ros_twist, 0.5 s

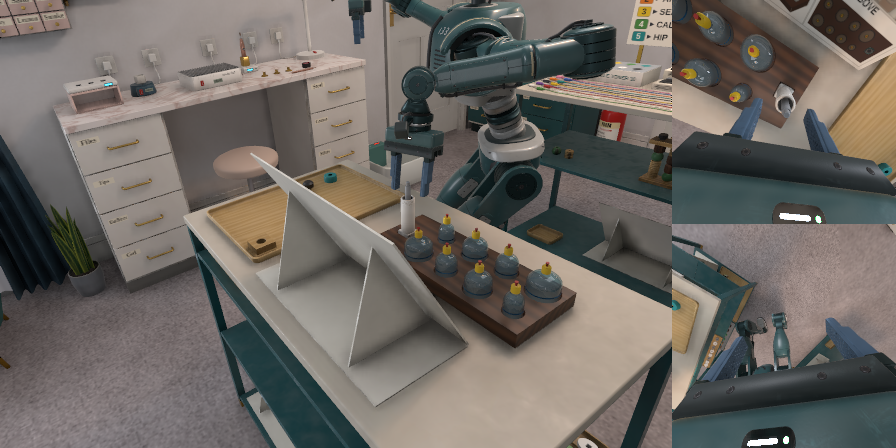R 389 -235 337, 0 0 -100, 0 -100 0, 110. L 205 538 143, 8 14 -99, 86 -50 0, 59. Base. Camera 185 1397 558, 18 -85 -50, -98 -16 -9

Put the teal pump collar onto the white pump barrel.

right_twist: {linear: {x: 0.000, y: 0.000, z: 0.000}, angular: {x: 0.00, y: 0.00, z: 0.00}}
right_gripper: {position: 0.110}
left_twist: {linear: {x: 0.015, y: -0.029, z: 0.089}, angular: {x: -0.27, y: 0.16, z: -0.03}}
left_gripper: {position: 0.059}
cmd_vel: {linear: {x: 0.000, y: 0.000}, angular: {z: 0.000}}
